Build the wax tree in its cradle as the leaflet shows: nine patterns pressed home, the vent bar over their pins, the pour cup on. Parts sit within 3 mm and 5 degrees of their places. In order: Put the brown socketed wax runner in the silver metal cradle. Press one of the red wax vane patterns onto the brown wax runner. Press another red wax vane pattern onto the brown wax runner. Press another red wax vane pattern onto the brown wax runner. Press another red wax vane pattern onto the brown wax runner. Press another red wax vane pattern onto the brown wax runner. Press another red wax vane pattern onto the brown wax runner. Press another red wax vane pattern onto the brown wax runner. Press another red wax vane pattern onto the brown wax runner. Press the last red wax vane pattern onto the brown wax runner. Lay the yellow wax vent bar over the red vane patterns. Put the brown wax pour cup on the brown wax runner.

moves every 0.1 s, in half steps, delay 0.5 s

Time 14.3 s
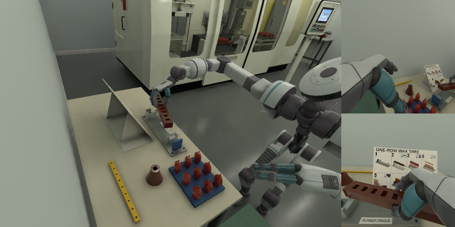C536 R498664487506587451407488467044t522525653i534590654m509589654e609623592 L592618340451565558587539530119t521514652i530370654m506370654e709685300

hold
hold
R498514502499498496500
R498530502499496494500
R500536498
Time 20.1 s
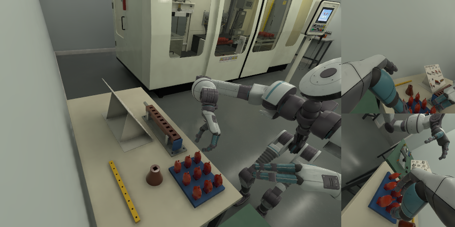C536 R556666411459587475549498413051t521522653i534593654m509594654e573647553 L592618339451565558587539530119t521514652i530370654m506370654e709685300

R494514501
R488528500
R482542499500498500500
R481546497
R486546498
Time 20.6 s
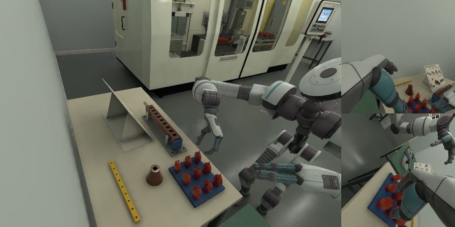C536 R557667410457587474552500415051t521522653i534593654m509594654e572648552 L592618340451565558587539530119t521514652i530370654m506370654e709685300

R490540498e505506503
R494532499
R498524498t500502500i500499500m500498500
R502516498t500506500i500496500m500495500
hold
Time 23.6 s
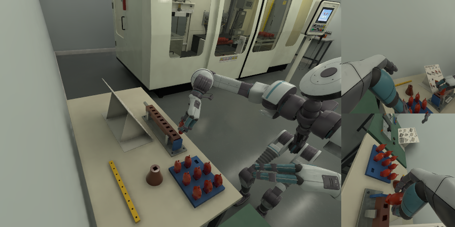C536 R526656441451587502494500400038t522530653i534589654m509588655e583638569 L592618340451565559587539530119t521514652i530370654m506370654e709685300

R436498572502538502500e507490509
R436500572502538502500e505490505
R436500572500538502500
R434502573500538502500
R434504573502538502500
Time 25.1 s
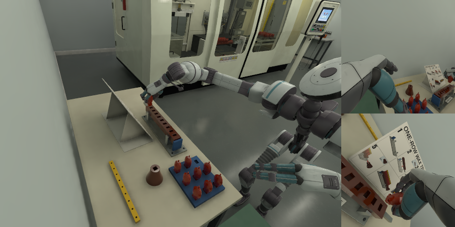C536 R479654498475587542415501448038t522530653i534589654m509588655e586636572 L592618340451565558587539530119t521514652i530370654m506370654e709685300

hold
R509512507
R518524513
R521532519502498498500
R519532515
R510530511
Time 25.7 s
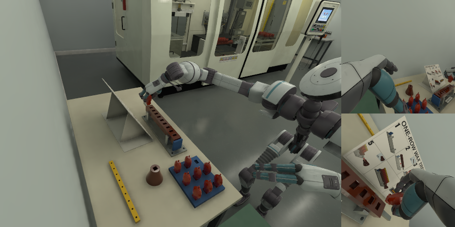C536 R478654499475586543414501449038t522530653i534589654m509588655e585636572 L592618340451565558587539530119t521514652i530370654m506370654e709685300

R504526501
R500520500
R500518500
R500512500t501508499i499495499
Rt501506499i499496499m500496498
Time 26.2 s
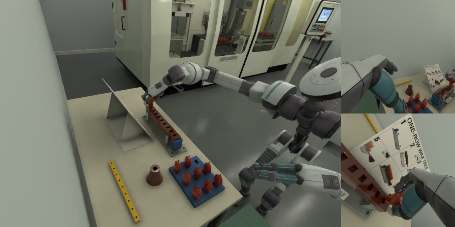C536 R482661502475586544415502448038t522530653i534589654m509588655e591635577 L592618340451565559587539530119t521514652i530370654m506370654e709685300

Rt501508499m500495498
Rt501510498i499495499
Rt502515497i499493499m500493498
R500508500t503527493i498488497m500488496
R500512500t504537488i498482496m499483494
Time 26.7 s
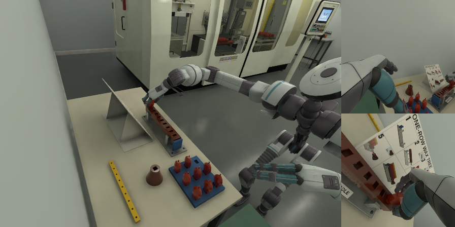C536 R483665502475586544415502448038t521529653i534588654m509588654e591635578 L593618340451565558587539530119t521514652i530370654m506370654e709685300

R498516500t505537488
R498520500m500482494
R498522502i498482495
R498526502
Rt505537487m500483494
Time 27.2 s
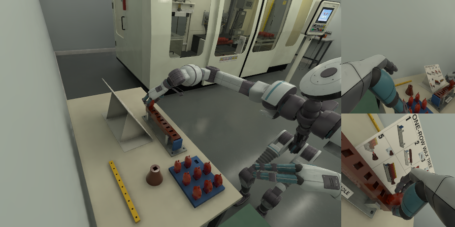C536 R483665502475586544415501448037t521530653i533588654m509587654e591635578 L593618340451565558587539530119t521514652i530370654m506370654e709685300

hold
R498516498
R498506498501498496500
R498498498
R498492500
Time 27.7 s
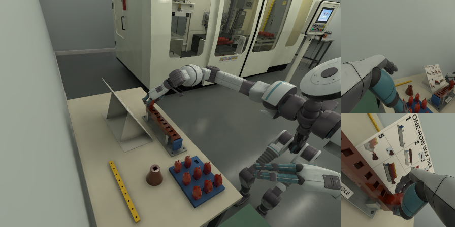C536 R483665502474586543415500448036t520531653i534587654m508587653e592635578 L593618340451565558587539530119t521514652i530370654m506370654e709685300

R498490498
R500492498
R502494500
hold
Rt502528492i498487497m500487496
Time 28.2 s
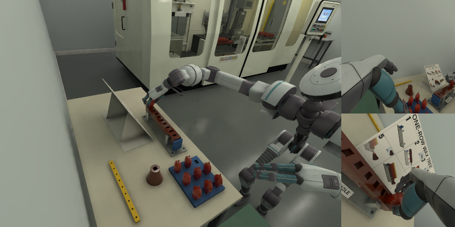C536 R482665502475587543415502447036t521531653i534587654m509587654e591635578 L592618340451565558587539530119t521514652i530370654m506370654e709685300

R500500500t500510498i499495499m500495499
R500504500t500499500i500501500m499500500
Rm500501500
Ri500501500
Rt500501500i500501500m501501500
R502498498t500498500i500503500m500503500
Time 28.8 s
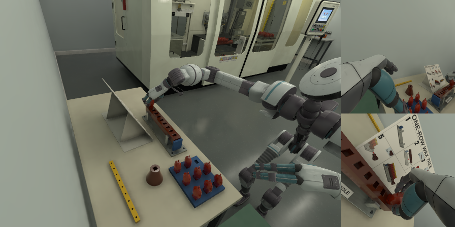C536 R482664502475587543415502447036t521531653i534588654m509587654e591635578 L592618340451565558587539530119t521514652i530370654m506370654e709685300

R505484491t500493500i500507500m500507500
R509468482t500492500m500508500e488494490
R513454478t500496500i499503500m500504500
R516448475i499499500m500499500
R525448464500490500500t500501500
R535450452500478500500i500498500
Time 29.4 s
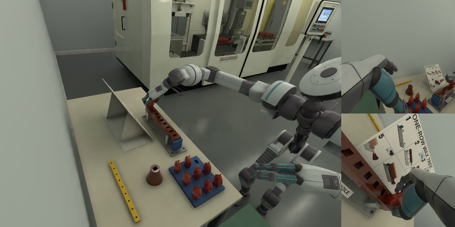C536 R483664502475586544415502447044t521527653i534591654m509590654e591635578 L592618340451565558587539530119t521514652i530370654m506370654e709685300

R549460438500470500500
R560472426500464500500
R566486417500464500500
R568496415500464498500
R570504414500464498500
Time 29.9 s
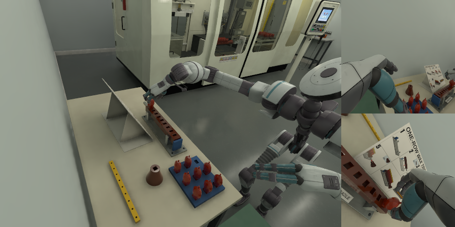C536 R487652495473586542418502443052t521522653i533595654m509594654e588634575 L592618339451565558587539530119t521514652i530370654m506370654e709685300

R570506416498466498500e493502493
R570506416498466498500e490498489
R570506416498466498500
R570508416500464498500
R570510416500464498500
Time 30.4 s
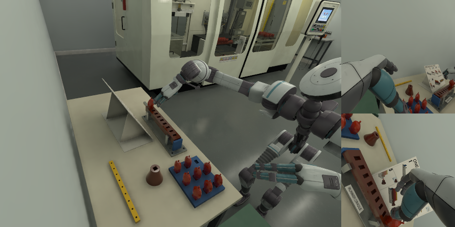C536 R503647474461586532440502420052t521522653i534594654m509594654e587635573 L592618340451565559587539530119t521514652i530370654m506370654e709685300

R568508417500464498500
R568506417498462498500
R568506417498462498500e475508467
R568510417498462498500e471510458
R568512417500462498500e469516454
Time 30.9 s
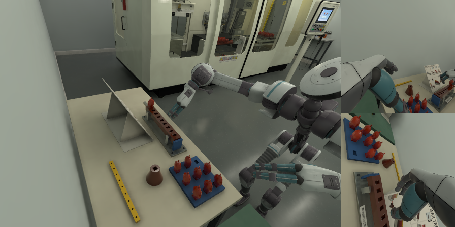C536 R521648452453586518467502406052t521522653i534594654m509594654e582636568 L592618340451565558587539530119t521514652i530370654m506370654e709685300

R566516417500462498500
R565520419498462498500
R563528420498462498500
R561536422500462500500
R559542422500464500500e473528445
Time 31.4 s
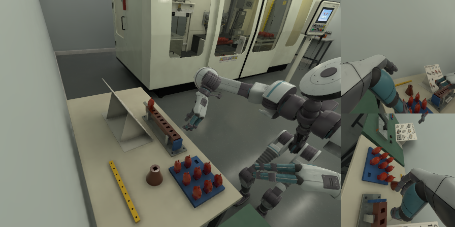C536 R539650429450587501500501400052t521522653i534594654m509594654e575640558 L592618340451565558587539530119t521514652i530370654m506370654e709685300

R554548427498466498500
R547550436498472498500
R534544454500480500500
R522532470500486500500
R512516484
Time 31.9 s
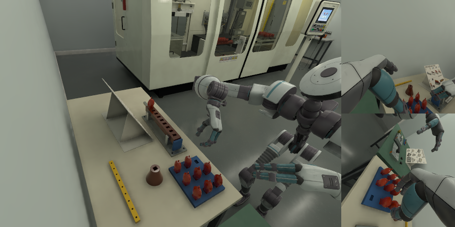C536 R556657407453587484534501406052t521522653i534594654m509594654e567647543 L592618340451565558587539530119t521514652i530370654m506370654e709685300

hold
hold
hold
R494520499500498500500
R489542496500496500500
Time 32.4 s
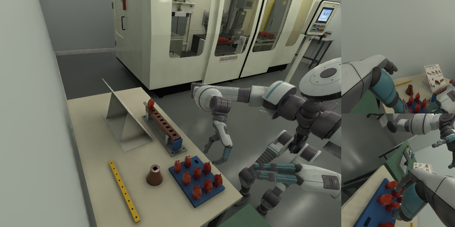C536 R565668394457587475552501414051t521522653i534594654m509594654e564653534 L592618339451565558587539530119t521514652i530370654m506370654e709685300

R487556496498496498500
R489556496
R491550497500498500500e507512509
R495538497t500502500i500499500m500499500
R500518498t500505500i500496500m500495500
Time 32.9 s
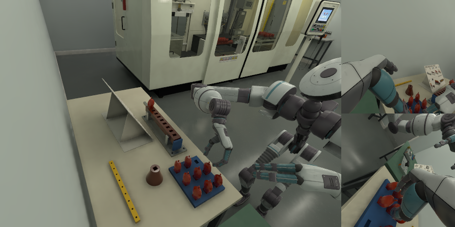C536 R565672393458587474553501415051t521522653i534594654m509594654e565655535 L592618340451565558587539530119t521514652i530370654m506370654e709685300

R502508498
Rt500504500i500496500m500495500
R502500498t500504500i500496500m500495500
Rt500504500
Rt500501500i500501500m501500500
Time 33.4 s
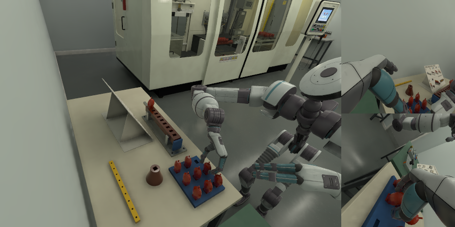C536 R563683392458587473554500416048t521524653i534592654m509592654e567658536 L592618340451565558587539530119t521514652i530370654m506370654e709685300

Rt500506499i500499500m500499499
Rt501510498i499497500m500496499
R500498500t501511497i499495499m500495498
R500488500t501511498i499494499m500493498
R498474500i500493499
R498460502500504500500
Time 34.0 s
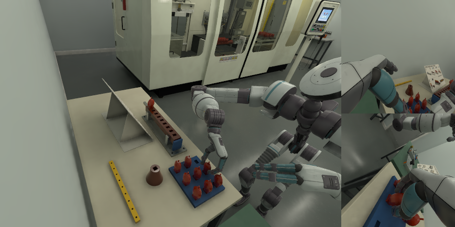C536 R563683392458587473554500416041t521527654i534589654m509588655e566659536 L592618340451565558587539530119t521514652i530370654m506370654e709685300

R493450507500510500500t500511498
R480442525500520500500
R463438546500530500500
R449442564500536500500
R440452574500538500500
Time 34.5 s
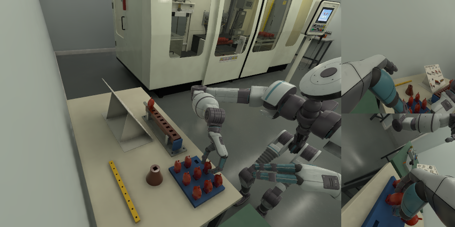C536 R563680392458587473554500416038t522529653i534588655m509587654e566657535 L592618340451565558587539530119t521514652i530370654m506370654e709685300

R435464579500538500500e524464563
R433470579500538500500e528466563
R431476581500540502500
R431476581500540502500
R431484581500538500500
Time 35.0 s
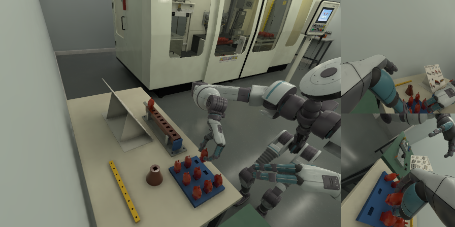C536 R554665403453587484533500406038t522529653i534588655m509586654e568649544 L592618340451565559587539530119t521514652i530370654m506370654e709685300

R430486582500538500500
R431490581502538500500
R431490581502540502500
R430490582500540502500
R430492582500538502500e521482529
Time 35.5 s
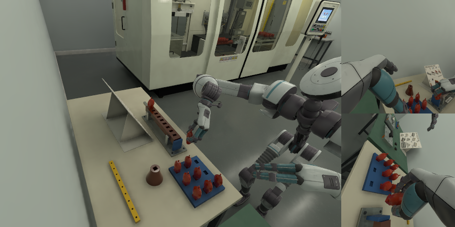C536 R536658425450587500498499400038t522529653i534588655m509586654e576642559 L592618340451565558587539530119t521514652i530370654m506370654e709685301

R430494582500538500500
R428494584502540500500
R428496582502540500500
R428498582502538502500
R428498582500538502500
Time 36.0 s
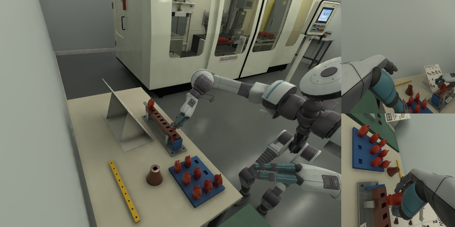C536 R518655447454587518464499407038t522529653i534588655m509586654e582639567 L592618339451565558587539530119t521514652i530370654m506370654e709685300

R428498582500536502500
R431500579502534502500e500498500
R436500572502532502500e498496498
R450498556502524502500t502511498
R465500538502516502500
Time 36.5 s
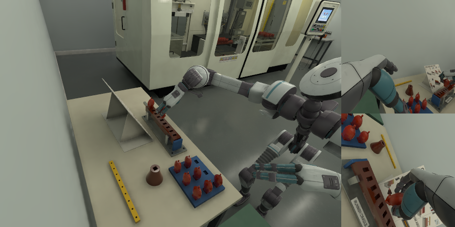C536 R500654470463587533434500425038t522529653i534588655m509586654e584637570 L592618339451565558587539530119t521514652i530370654m506370654e709685300

R484500517
R495500507500502500500
hold
hold
R509514505
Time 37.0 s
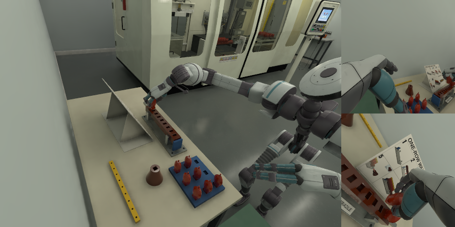C536 R484654489473587542416500446038t522529653i534588655m509586654e584637570 L592618340451565558587539530119t521514652i530370654m506370654e709685300

R518526513
R523534519500498500500
R521532517
R511530508498498498500
R502524502
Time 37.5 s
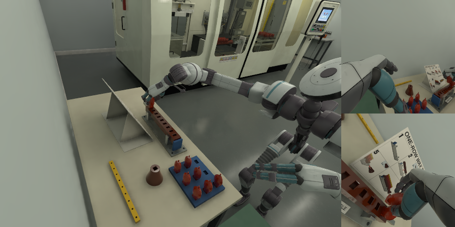C536 R483654491474587542415500447038t523529653i534588655m509586654e584637571 L592618340451565558587539530119t521514652i530370654m506370654e709685300

R500522500
R500518500
R500512500
hold
hold
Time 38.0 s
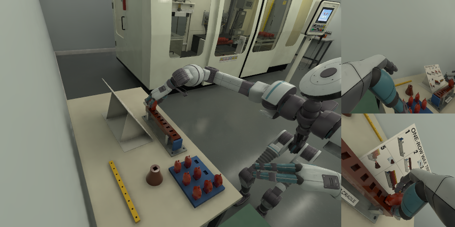C536 R487662494474587541416500446038t523529653i534588655m509586654e590636576 L592618340451565558587539530119t521514652i530370654m506370654e709685300

hold
R500508500t502520495i498490497m500491497
R500512500t503533490i498483495m499485495
R500516500t504537488i498481495m499483494
R500520500
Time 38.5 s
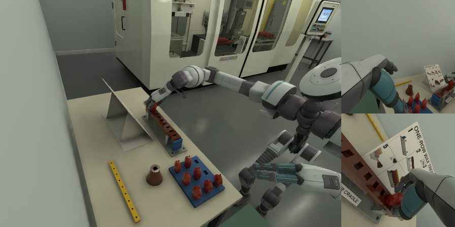C536 R487665494474587541416500446038t522529653i534588655m509586654e590636577 L592618340451565558587539530119t521514652i530370654m506370654e709685300

R498522500m500483494
R498526500m500482494
Rt505536488i498483496
hold
R498514500
R498504500
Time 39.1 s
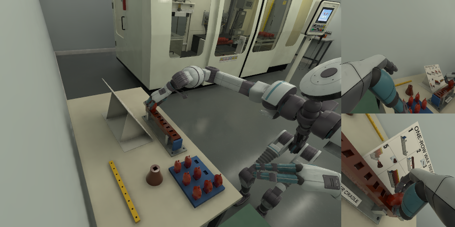C536 R488665494473587541416499446035t520531652i534587654m508586654e590636577 L593618339451565558587539530119t521514652i530370654m506370654e709685300

R498498498
R500492498
R500492498
hold
hold
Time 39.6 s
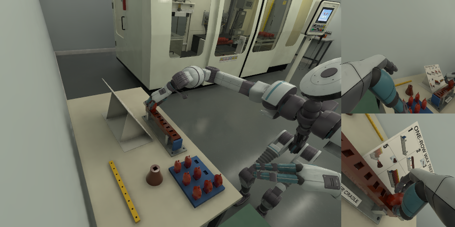C536 R487665494473587541416499446035t520530652i534586654m508586654e590636577 L593618340451565558587539530119t521514652i530370654m506370654e709685300

hold
R502498500t502519495i498491498m500491497
R502502500t499500500i500499500m500499500
Rt500499500i500501500m500501500
hold
R500502498t500501500i500501500m500501500
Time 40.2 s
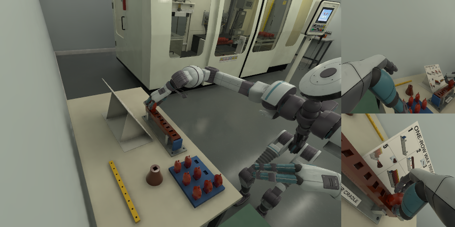C536 R487665494474587541416500446035t521531653i535587654m509586654e590636577 L592618340451565558587539530119t521514652i530370654m506370654e709685300

R500498498t500500499i500501500m500501500
R505484491t500497500i500505500m500505500
R510468484t501494500i499507500m500508500
R515456478t501494500i499504500m500506500
R516450473t501497500m501502500
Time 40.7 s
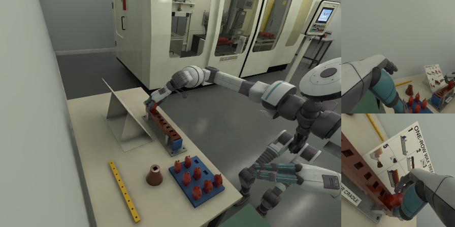C536 R487665494474587541416500446040t520527653i535588655m508587654e590636577 L592618340451565558587539530119t521514652i530370654m506370654e709685300

R523446466502490500500
R532448455502480500500t500501500e488490488
R547458438500472500500
R559472424500468500500
R564488417500466500500
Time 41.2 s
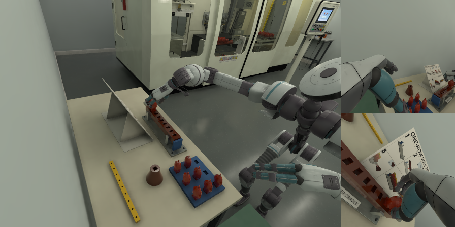C536 R490656490474587541416500446053t521521653i534594655m509595655e587636574 L592618339451565558587539530119t521514652i530370654m506370654e709685300

R564498417500468500500
R566504417500468498500
R568506415500468498500
R566508415500468500500e483504478
R566510415500468498500
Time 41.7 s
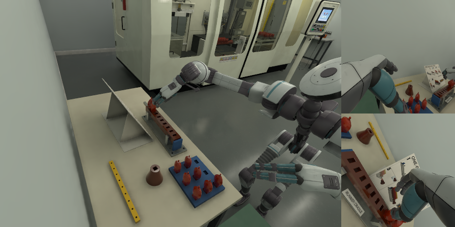C536 R502647473464587534431500427052t521522653i534594655m509594655e584635571 L592618340451565558587539530119t521514652i530370654m506370654e709685300

R566508417498468498500
R568510417498468498500
R567508419500468500500
R566506417500466500500
R566504417500464500500e473510456
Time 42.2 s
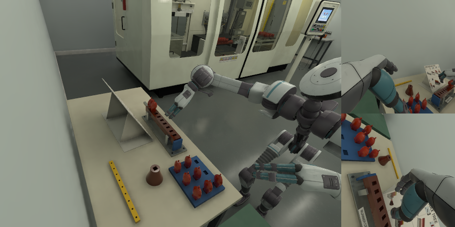C536 R519648450455587523455501411052t521522653i534594655m509594655e580637565 L592618340451565558587539530119t521514652i530370654m506370654e709685300

R566506417500464498500e473508454
R567506419500464498500
R566512417500464498500
R564514417498464500500
R565518419500464500500
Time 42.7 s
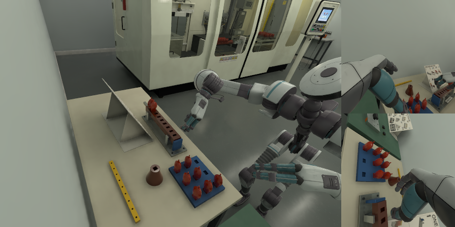C536 R537650428451587508484500401052t521522653i534594655m509594655e573641554 L592618340451565558587539530119t521514652i530370654m506370654e709685300

R563522422500466500500e476520435
R563526420500466498500e476520439
R561534422500468498500
R557540424498470500500
R554544429498472500500
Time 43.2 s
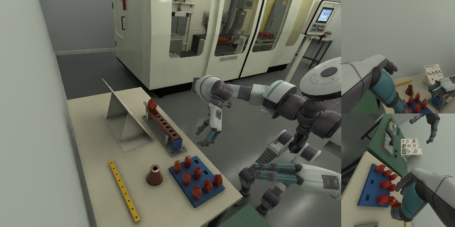C536 R554653405451587492516501401052t521522653i534594655m509594655e565646539 L592618340451565558587539530119t521514652i530370654m506370654e709685300

R549546436500476500500
R537536452500482500500
R525526468500488500500
R514512484
R505504495498498498500
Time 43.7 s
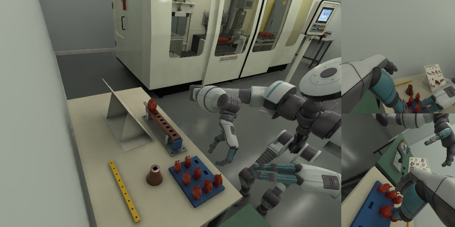C536 R570662385455587479543500410052t521522653i534594655m509594655e560653521 L592618339451565558587539530119t521514652i530370654m506370654e709685300

hold
hold
R494520499500498502500
R490542498e506514511
R487556496500498500500e508520515
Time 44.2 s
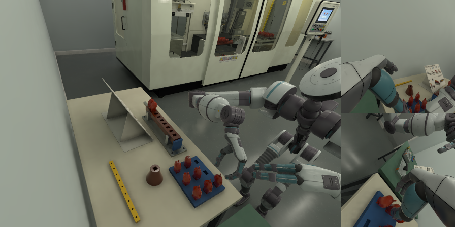C536 R576668377457587475551500414052t521522653i534594655m509594655e560657514 L592618339451565558587539530119t521514652i530370654m506370654e709685300

R489556496e508522515
R491550497500498500500
R496538499t500501500i499498500m500498500
R500520498t500504500i499495500m500495500
R502506498i500495500m500495500
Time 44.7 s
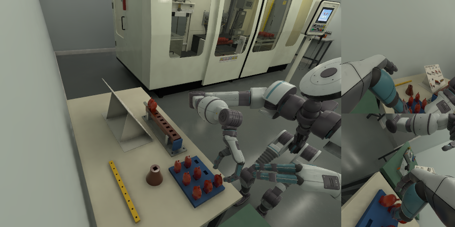C536 R574675376457587474553500415052t521522653i534594655m509594655e561660516 L592618339451565558587539530119t521514652i530370654m506370654e709685300

R502500498t500504500i500495500m500495500
R502500498t500503500i500501500m500495500
Rt500503500m500495500
Rt500501500i500498500m500499500
Rt500506499i500495499m499498498
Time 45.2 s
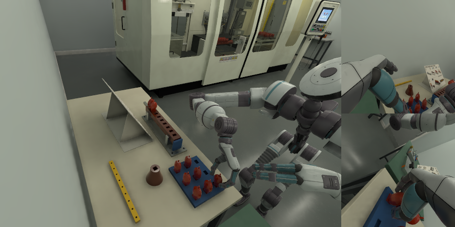C536 R573683376458587474553500415045t521525653i533590655m509590655e562664517 L592618340451565558587539530119t521514652i530370654m506370654e709685300

Rt501510498i500493499m499496498
R500498500t501510498m500495498
R500488500t501510498i499494499m500495499
R500476500
R497464505498504500500i499493499
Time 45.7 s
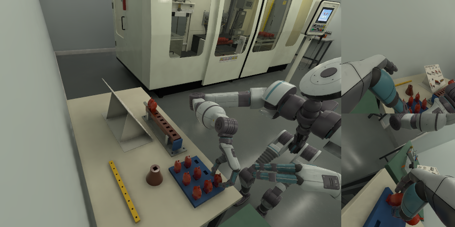C536 R573683375457587474553500415041t521526653i534588655m509587655e562664517 L592618340451565558587539530119t521514652i530370654m506370654e709685300

R492456511500510500500m500495499
R475452532500520500500
R458454553500526500500
R444458569500530500500
R439462576500532500500e512468567
